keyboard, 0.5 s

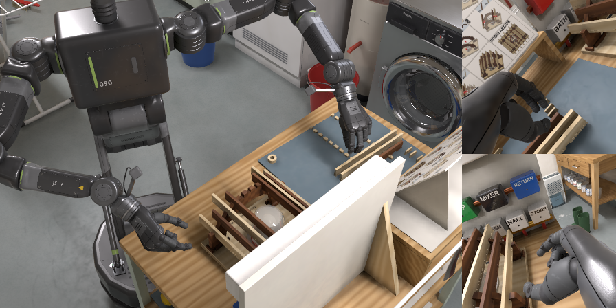R -140 1098 766, 80 57 18, 22 0 -98, 30, tips 15 16 124, 15 78 126, 7 44 74, -10 40 66, -21 39 60. L 325 1129 1096, 9 98 -20, -28 22 93, 16, tips 15 -31 125, 24 -62 125, 6 -62 125, -10 -40 66, -21 -39 59. Base. Camera 2107, -2 72 69, 100 2 0

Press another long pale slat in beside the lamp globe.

L> d60 f37 w62 k3 q17
